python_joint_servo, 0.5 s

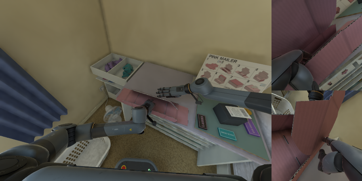R joints 63 82 -93 95 -34 29 73, 553 -235 831, 33 -1 -95, 11 99 3, 50, tips 28 82 93, 33 143 96, 6 153 101, -22 144 97. L joints 30 29 -73 108 -7 -61 65, 470 -82 764, 19 -9 -98, -86 46 -21, 96, tips 17 13 122, 29 -107 123, 6 -107 124, -18 -107 121. Torso joints 609. Base. Head 3 48. Camera 125 6 1363, 67 3 -74, 5 -100 0
right.servo_j([1.096, 1.430, -1.630, 1.661, -0.588, 0.513, 1.275])
right.gripper.move(0.050)
right.move_thumb(0.028, 0.082, 0.093)
right.move_index(0.033, 0.143, 0.096)
right.move_middle(0.006, 0.153, 0.101)
right.move_ring(-0.022, 0.144, 0.097)
left.servo_j([0.527, 0.503, -1.281, 1.890, -0.127, -1.056, 1.132])
left.gripper.move(0.096)
left.move_thumb(0.017, 0.013, 0.122)
left.move_index(0.029, -0.107, 0.123)
left.move_middle(0.006, -0.107, 0.124)
left.move_ring(-0.018, -0.107, 0.121)
torso.move(0.609)
base.move(0.000, 0.000, 0.000)
head.move(0.052, 0.839)

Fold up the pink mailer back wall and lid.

right.servo_j([1.078, 1.434, -1.620, 1.672, -0.585, 0.487, 1.254])
right.gripper.move(0.049)
right.move_thumb(0.028, 0.082, 0.092)
right.move_middle(0.006, 0.153, 0.102)
left.servo_j([0.546, 0.491, -1.289, 1.859, -0.028, -1.065, 1.096])
left.gripper.move(0.089)
left.move_middle(0.006, -0.083, 0.127)
torso.move(0.608)
head.move(0.055, 0.838)
